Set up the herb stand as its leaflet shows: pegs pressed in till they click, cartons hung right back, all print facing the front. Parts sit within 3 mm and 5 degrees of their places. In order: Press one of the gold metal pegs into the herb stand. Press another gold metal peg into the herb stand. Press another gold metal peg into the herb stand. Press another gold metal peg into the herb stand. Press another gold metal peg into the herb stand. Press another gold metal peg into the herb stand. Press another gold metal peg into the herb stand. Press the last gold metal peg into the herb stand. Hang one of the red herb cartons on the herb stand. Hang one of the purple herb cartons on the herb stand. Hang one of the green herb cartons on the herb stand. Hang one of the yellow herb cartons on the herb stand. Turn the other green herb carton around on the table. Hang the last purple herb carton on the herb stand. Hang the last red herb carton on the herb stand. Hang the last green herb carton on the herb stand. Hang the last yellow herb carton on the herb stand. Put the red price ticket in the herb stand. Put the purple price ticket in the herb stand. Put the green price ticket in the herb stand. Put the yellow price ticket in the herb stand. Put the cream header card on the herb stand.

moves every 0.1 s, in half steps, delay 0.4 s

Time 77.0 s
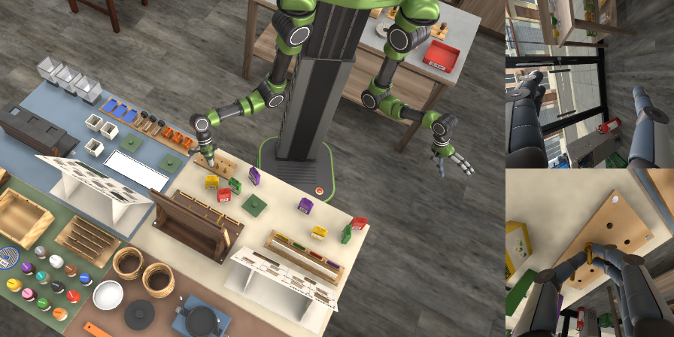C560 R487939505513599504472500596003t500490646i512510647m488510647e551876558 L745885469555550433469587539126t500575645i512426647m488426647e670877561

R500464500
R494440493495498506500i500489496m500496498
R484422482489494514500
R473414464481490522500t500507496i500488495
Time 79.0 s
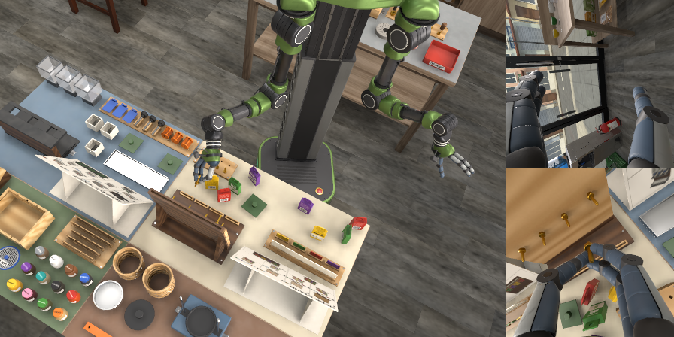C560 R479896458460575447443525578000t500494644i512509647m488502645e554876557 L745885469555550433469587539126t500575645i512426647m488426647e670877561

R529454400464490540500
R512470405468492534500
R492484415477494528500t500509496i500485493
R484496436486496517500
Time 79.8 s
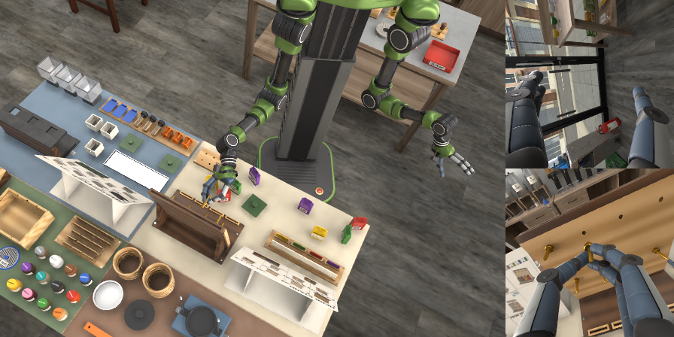C560 R488880428447535423425524562000t500494644i512509647m488502645e553876553 L745885469555550433469587539126t500575645i512426647m488426647e670877561

hold
hold
hold
R496500499497496503500
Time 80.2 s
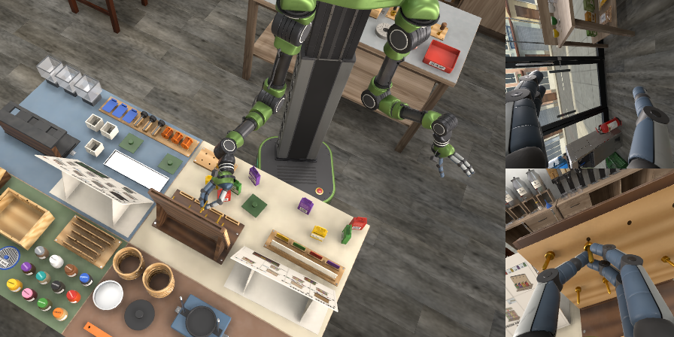C560 R486880423447531421424523561000t500494644i512509648m488502645e551875549 L745885469555550433469587539126t500575645i512426647m488426647e670877562

R491500498493492504500
R491500498
R494500500494496502500
R494500495i500486493m500495497
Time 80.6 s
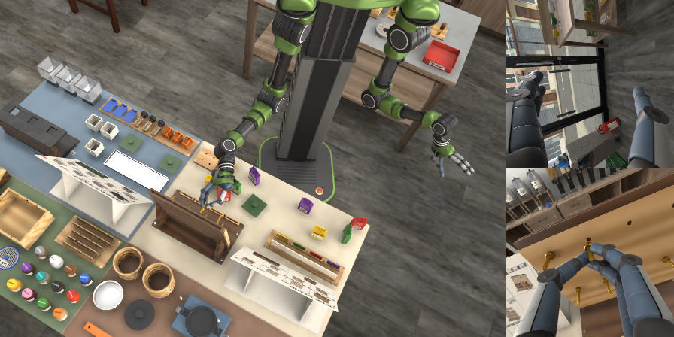C560 R486880423447531421424523560000t500495644i512509648m488502645e551875549 L745885469555550433469587539126t500575645i512426647m488426647e670877562

R493502492
R492502486
R492502486
R493500490
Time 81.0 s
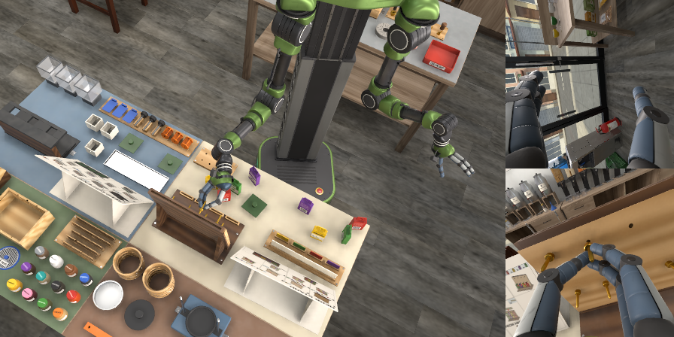C560 R485880422449527418422524557000t500495644i512509648m488502645e550875548 L745885469555550433469587539126t500575645i512426647m488426647e670877561

hold
hold
hold
hold
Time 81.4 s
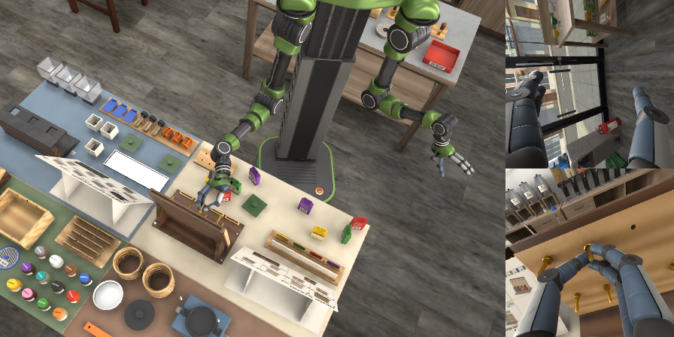C560 R484881420449527418422524557000t500495644i512509648m488502644e549875546 L745885469555550433469587539126t500575645i512426647m488426647e670877562

R496500493
R494502487
R491502482
R488502481
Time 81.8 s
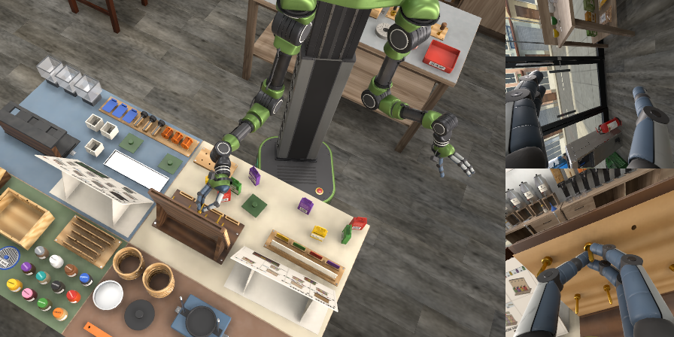C560 R484881420449527418422524557000t500495644i512509647m488502644e548874546 L745885470555550433469587539126t500575645i512426647m488426647e670877561

R488502481
hold
hold
hold
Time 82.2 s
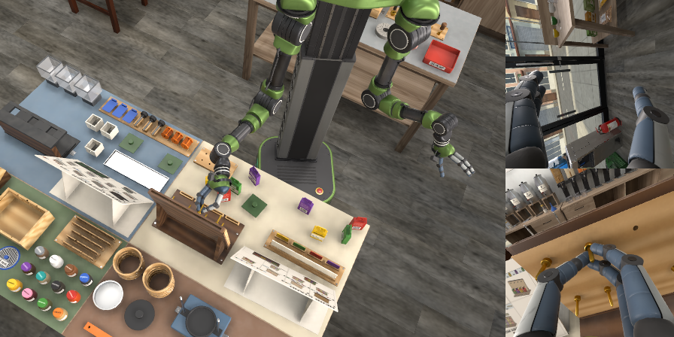C560 R483881419449527418422524557000t500495644i512510647m488502644e548874545 L745884470555550433469587538126t500575645i512426647m488426647e670877561

R493500492t500507497i500489496m500496498
R496498495t500502499i500496499m500499499
R498498499t500499500i500501500m500501500
R501498502t500497500i500502500m500502500
Rt500496501i500503500m500503500
R502496508t500494501i500504500m500504500
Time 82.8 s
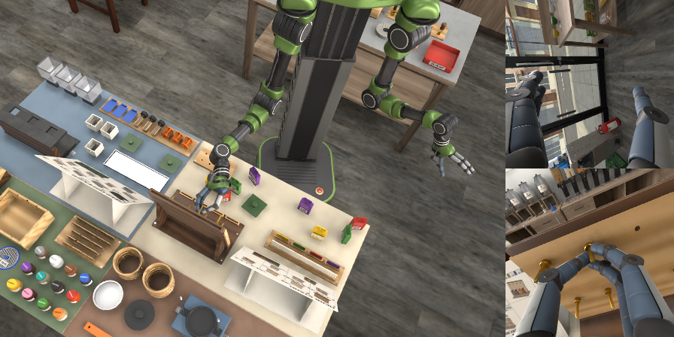C560 R483881418449527418422524557000t500496643i512510647m488502644e547874544 L745885470555550433469587538126t500575645i512426647m488426647e670877561

R514492527t500490502i500507499m500509501
R527488550t500491501i500504499m500509501
R537488570505500494500t500494501i500501499m500507501
R539492583511502486500i500499500m500504501
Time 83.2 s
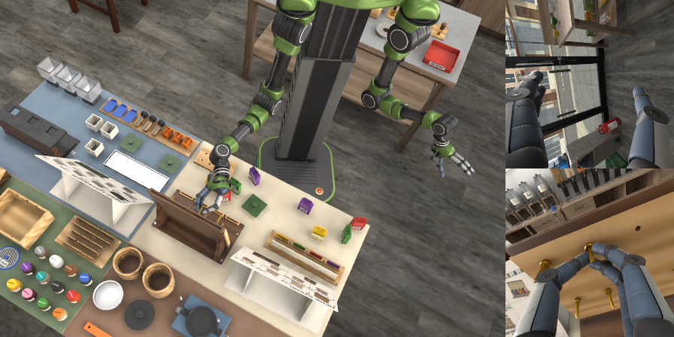C560 R483882418449527418422524557000t500494643i512512647m488505645e547874544 L745885469555550433469587539126t500575645i512426647m488426647e670877561

R533504591518506476500
R523520595527508469500
R515534596529510464500
R509546595533510463500
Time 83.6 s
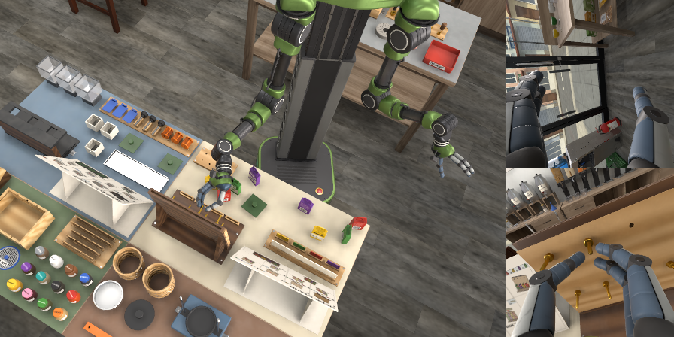C560 R486880423449527418422524557014t500484645i512517646m488514646e551875549 L745885469555550433469587539126t500575645i512426647m488426647e670877561

R507554596533512463500
R506556594533512463500
R508556591533512463500
R507554590533512463500
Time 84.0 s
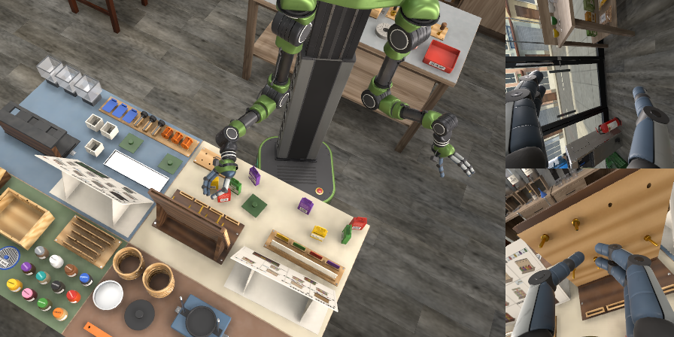C560 R490883438452544424427528563015t500484645i512516647m488515646e557877558 L745885470555550433469587539126t500575645i512426647m488426647e670877561

R509554589533512463500
R507552590534512465500
R510550591536514465500
R510548591536514465500
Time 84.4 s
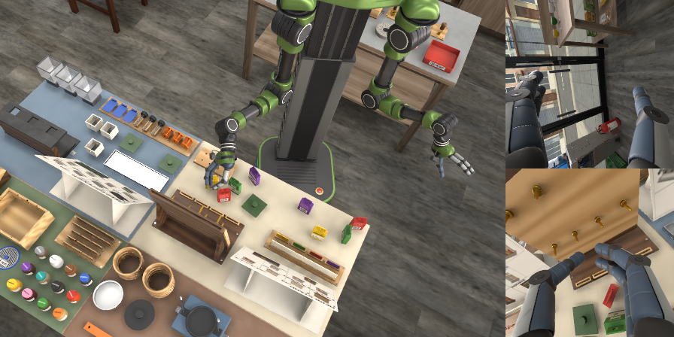C560 R491892453458566437437529572015t500484645i512516647m488515646e561877563 L745885469555550433469587539126t500575645i512426647m488426647e670877561

R510546593536514465500
R510548593536514465500
R508548593536512465500
R510548591536512465500
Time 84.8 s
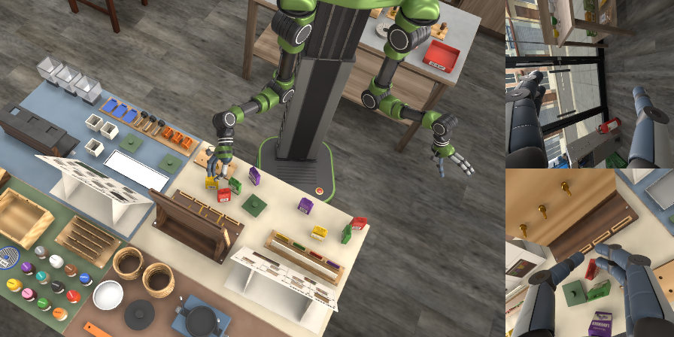C560 R492901467469583453447526581015t500484645i512516647m488515646e562877565 L745885469555550433469587539126t500575645i512426647m488426647e670877561

R509548587534512465500
R509550581534514465500
R507556569536514465500
R505560555534514465500
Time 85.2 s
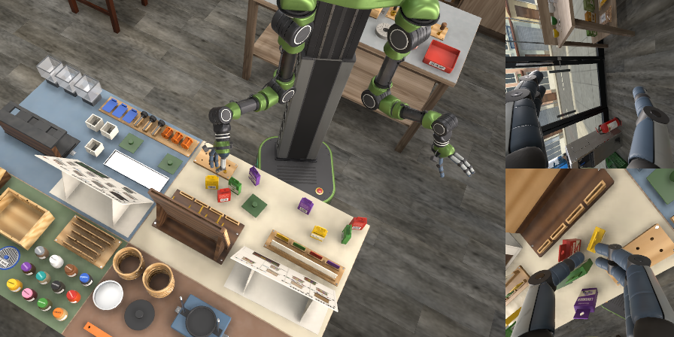C560 R494909482483595472458519589015t500484645i512516647m488515646e563877565 L745885469555550433469587539126t500575645i512426647m488426647e670877561

R502564537528510473500
R502562522518506482500
R501546510510504491500
R501528504
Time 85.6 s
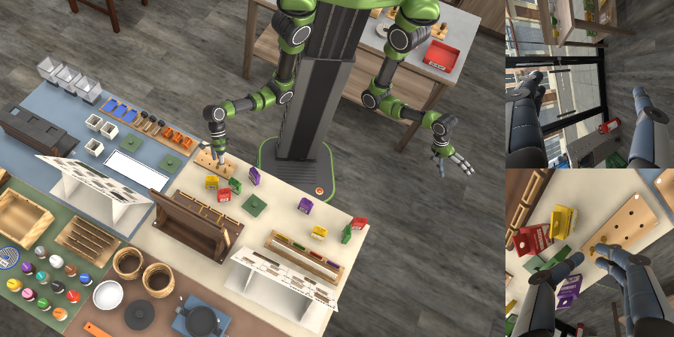C560 R496918495500600491467509594015t500484645i512516647m488515646e561877563 L745885469555550433469587539126t500575645i512426647m488426647e670877561

hold
R501502502500500500500
hold
hold
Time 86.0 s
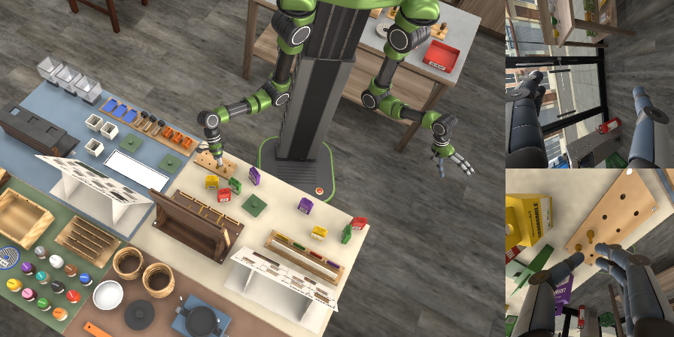C560 R496927500513599503472500596015t500484645i512516647m488515646e557877561 L745885469555550433469587539126t500575645i512426647m488426647e670877561

R499512502
R499526502498498501500
R499542502
R501552502
R501550502
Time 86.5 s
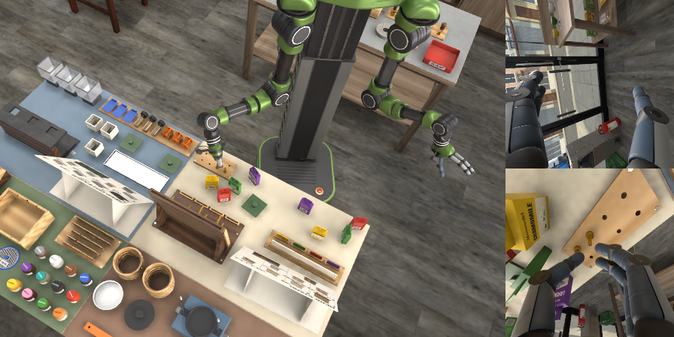C560 R496929500513599504472500596015t500484645i512516647m488515646e557877561 L745885469555550433469587539126t500575645i512426647m488426647e670877561

R501540502
hold
hold
R501502502
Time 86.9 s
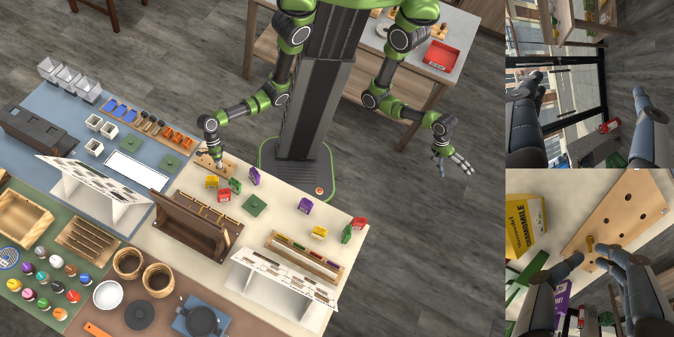C560 R496934500513599504472500596015t500484645i512516647m488515646e557877561 L745885469555550433469587539126t500575645i512426647m488426647e670877561

Rt500503500i500496500m500497500
Rt500504500i500495500m500496500
Ri500495500
Rt500504500i500495500m500496500
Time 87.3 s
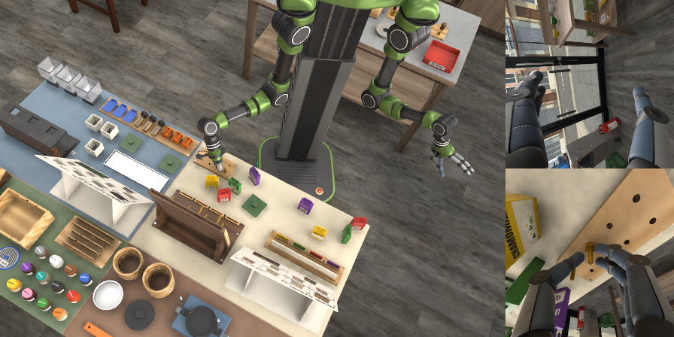C560 R496939500513599503472500596015t500484645i512516647m488515646e557877560 L745885469555550433469587539126t500575645i512426647m488426647e670877561

Rt500504500i500495500m500496500
Rt500504501i500495500m500496501
Rt500504500i500494499m500496500
Rt500505500i500497499m500495500
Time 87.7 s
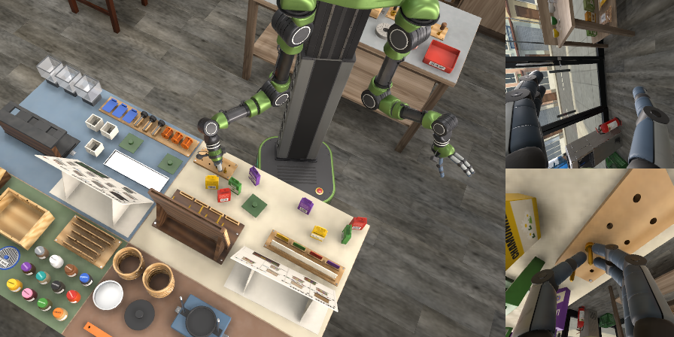C560 R496939500513599503472500596007t500487645i512511647m488512646e557877560 L745885469555550433469587539126t500575645i512426647m488426647e670877561

Rt500504498i500495498m500497499
Rt500508496i500491496m500495497
Rt500506497i500492497m500498498
Rt500504498
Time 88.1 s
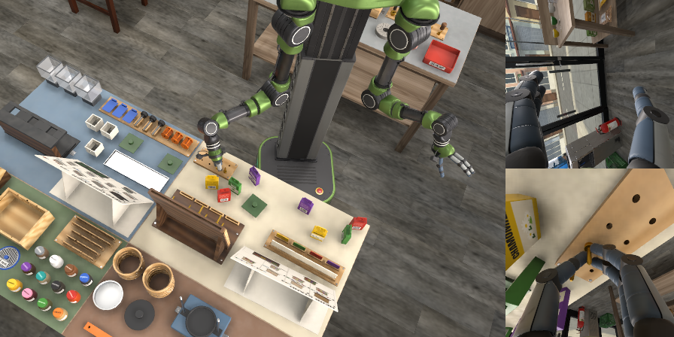C560 R496939500513599503472500596001t500491646i512509648m488508647e557877560 L745885469555550433469587539126t500575645i512426647m488426647e670877561

R501496502t500505497i500491496m500499499
R501478502t500504498m500500499
R498454501498500501500m500499500
R491428498490496509500
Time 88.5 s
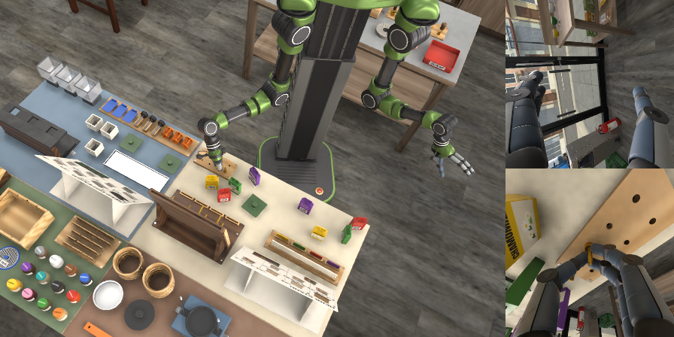C560 R496939500513599504472500596000t500493645i512510648m488504645e557877560 L745885469555550433469587539126t500575645i512426647m488426647e670877561

R481410493482494518500i500491497
R473404485475490528500i500492497
R467400472470490534500
R463406459469488536500
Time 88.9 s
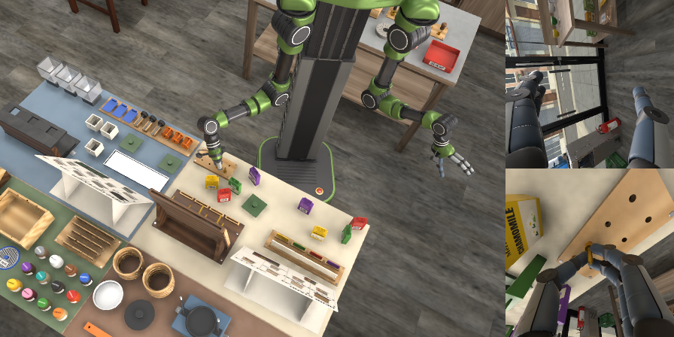C560 R496936500513599503472501596000t500493645i512509647m488504645e557877561 L745885469555550433469587539126t500575645i512426647m488426647e670877561

R462412447467488539500
R461422438467488539500
R463428430465488537500
R466432425465486537500
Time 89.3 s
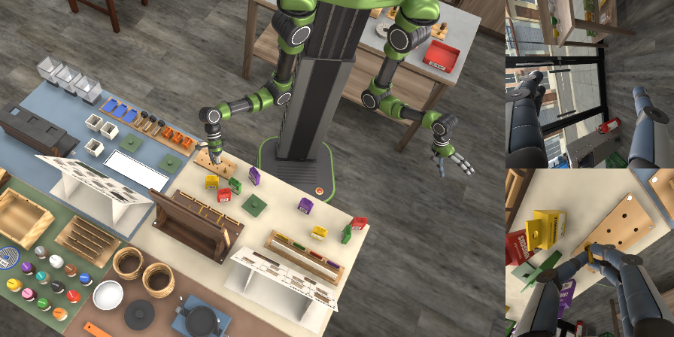C560 R491921497498599490466509594000t500493645i512509647m488503645e560877562 L745885470555550433469587538126t500575645i512426647m488426647e670877561

R468436420463486538500
R472438419465486537500i500491497
R475440415465486537500t500506498i500490496m500498499
R479440412465486537500t500507497
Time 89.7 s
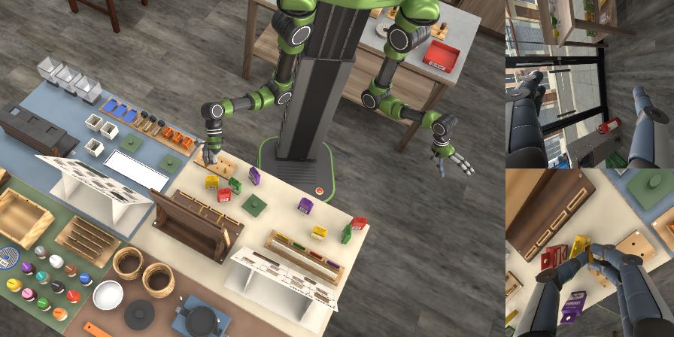C560 R485908486480594472457518589000t500493645i512509647m488503645e560877563 L745885469555550433469587539126t500575645i512426647m488426647e670877561

R480438410464488540500t500508496i500489495m500497498
R480436410464488540500t500509495i500488494m500496498
R482436409466488539500t500511495m500495498
R482440409465488537500t500511495
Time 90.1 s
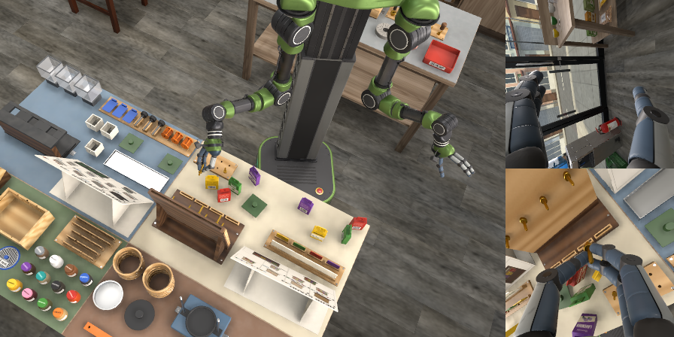C560 R480898472465581453446524581000t500492645i512509648m488503645e559877562 L745885469555550433469587539126t500575645i512426647m488426647e670877561

R479442406465488537500
R475450405466488539500
R471460406467490539500
R469478415473492531500
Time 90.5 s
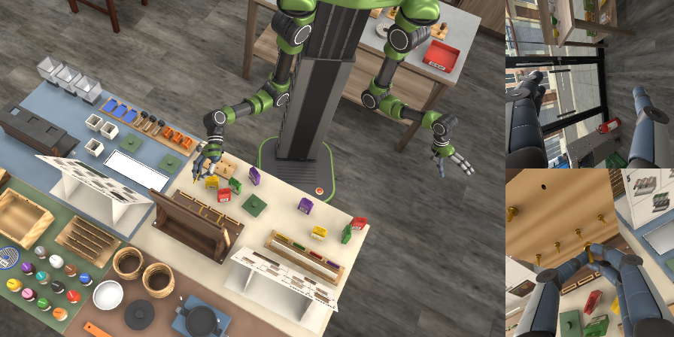C560 R477888457454562436436527572000t500493644i512509647m488502644e557877560 L745885469555550433469587539126t500575645i512426647m488426647e670877561

R469492428481494520500
R475500451
R486500473495498506500t500507497i500490496m500499500
Rt500504499i500493498m500502501
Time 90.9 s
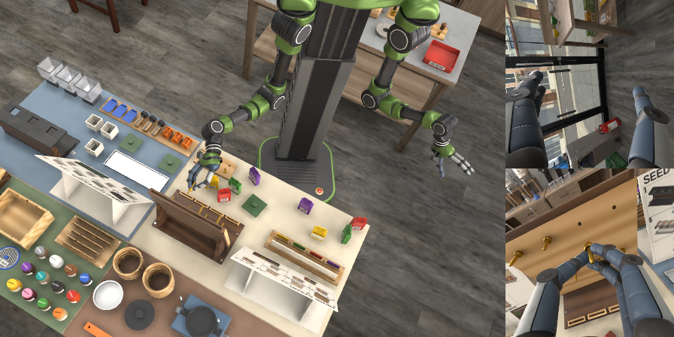C560 R473880441448539424426525563000t500493644i512509647m488501644e552876554 L745885469555550433469587539126t500575645i512426647m488426647e670877561

Ri500493497
R501498502t500504498
hold
hold
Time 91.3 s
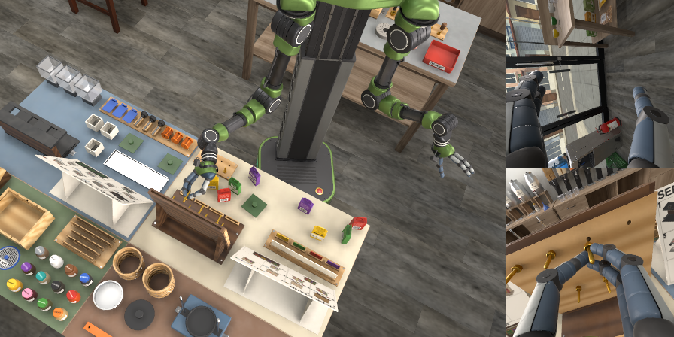C560 R469880433447530421423524560000t500493645i512509647m488502645e546875549 L745885469555550433469587539126t500575645i512426647m488426647e670877561

hold
R496502499498498501500
R489502497498496501500
R489502497
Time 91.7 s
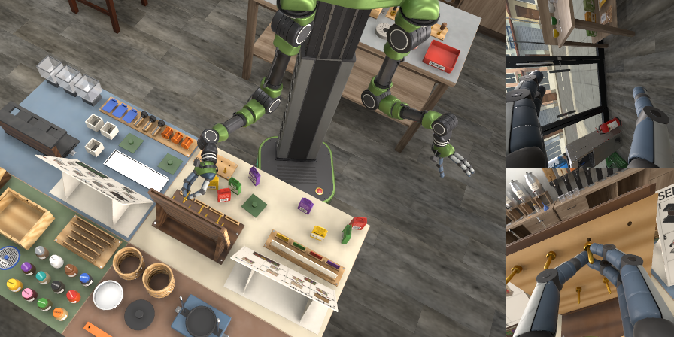C560 R469880432447530421423524560000t500493645i512509647m488503645e546875548 L745885469555550433469587539126t500575645i512426647m488426647e670877562

hold
R496502495
R495502491
R492502486
R492500486
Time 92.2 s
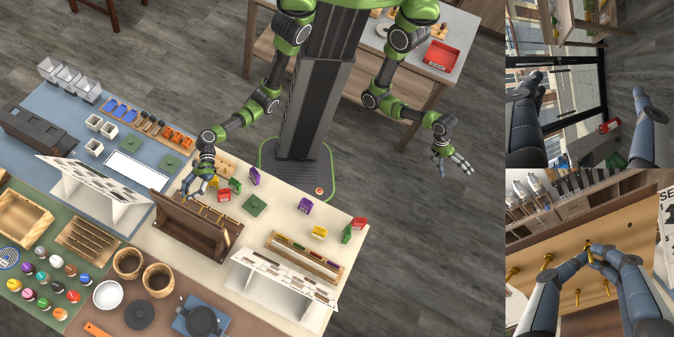C560 R468880432448529420422524558000t500493645i512509647m488503645e545874547 L745885469555550433469587539126t500575645i512426647m488426647e670877561

R493500490
hold
Rt500505498
Rt500506497i500492497m500498499
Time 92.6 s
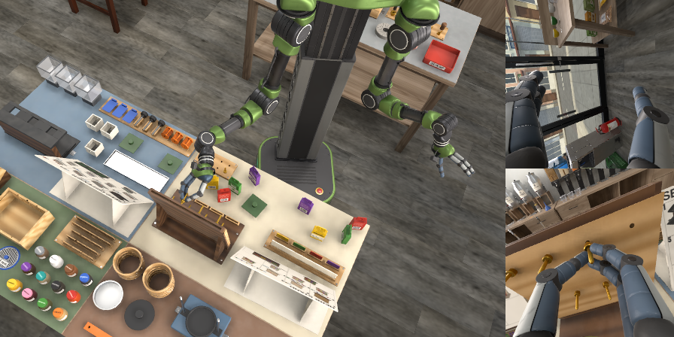C560 R467881430449529419422524558000t500493645i512509647m488503645e543874546 L745885469555550433469587539126t500575645i512426647m488426647e670877561

Rt500508497i500491497
Rt500509496i500490496m500497498
R497500497t500510495i500488495m500496498
R493500490t500511495i500487495m500495498
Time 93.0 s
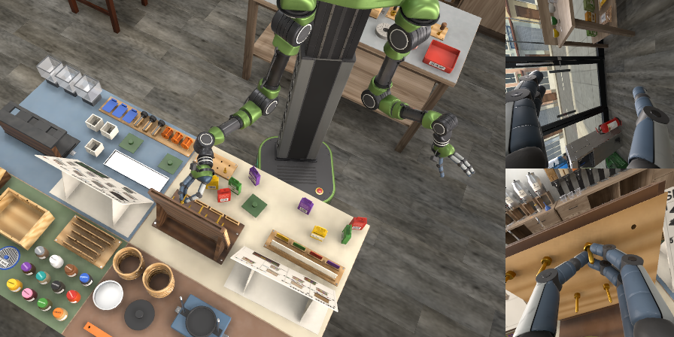C560 R466881429449529419422524558000t500493644i512509647m488503645e542873545 L745885470555550433469587538126t500575645i512426647m488426647e670877561

R491502484m500496498
R488502481
R488502481
hold
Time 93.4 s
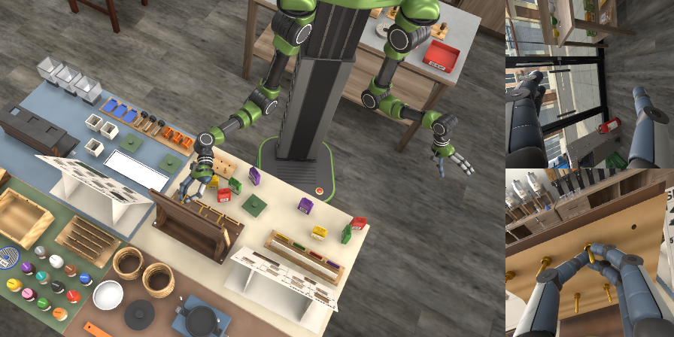C560 R466881429449529419422524558000t500493644i512510647m488502644e542873545 L745885470555550433469587539126t500575645i512426647m488426647e670877561

hold
hold
hold
R494500493t500509496i500488495m500498499
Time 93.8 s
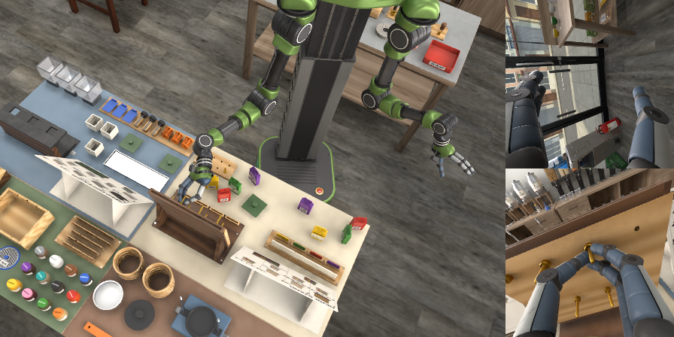C560 R465881427449529419422524558000t500493644i512510647m488501644e541873543 L745885470555550433469587538126t500575645i512426647m488426647e670877561

R497500497t500501499i500495498m500505501
R498500501t500493501i500503499m500512502
R501498502t500490501i500506499m500513502
R501498504t500489502i500507500m500510502
R505498509t500494501i500507501
R517492530t500498500i500503500
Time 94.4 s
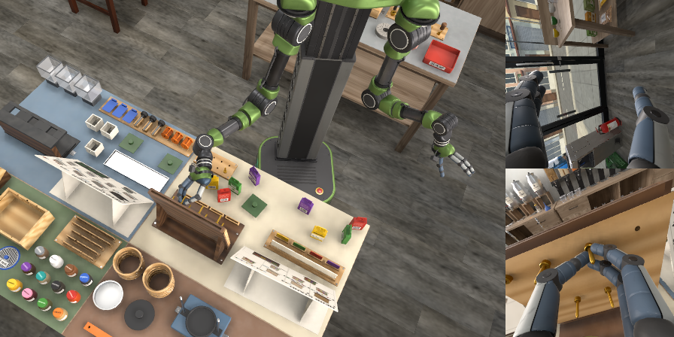C560 R465881427448529419422524558000t500493644i512510647m488504644e541873543 L745884470555550433469587538126t500575645i512426647m488426647e670877561

R530488554i500500501
R540488574507500494500i500499500
R545492583515500485500
R547506584525502478500
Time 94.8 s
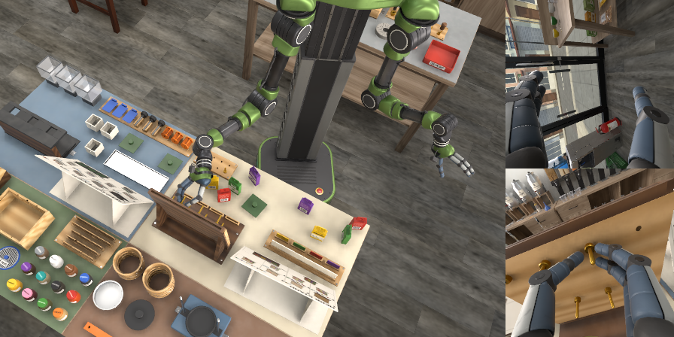C560 R466882427449530419422524558016t500483646i512517646m488515647e541873543 L745885469555550433469587539126t500575645i512426647m488426647e670877561

R547524584531502472500
R547540584537504469500
R547550582538504466500
R547556582540506465500
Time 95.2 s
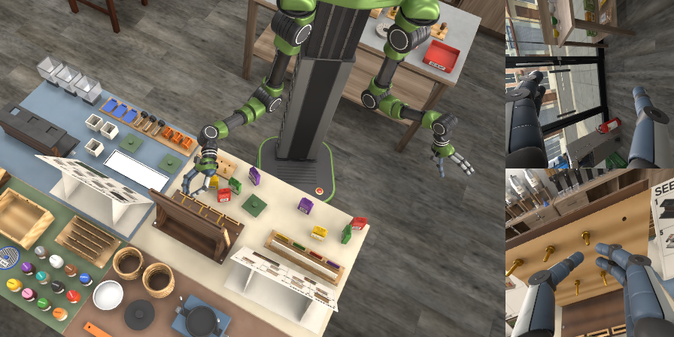C560 R471880438450535421423524559016t500483645i512516647m488516647e547875550 L745884470555550433469587538126t500575645i512426647m488426647e670877562

R546560580540506465500
R546560578540506465500
R546560578540506465500
R545558576540506465500
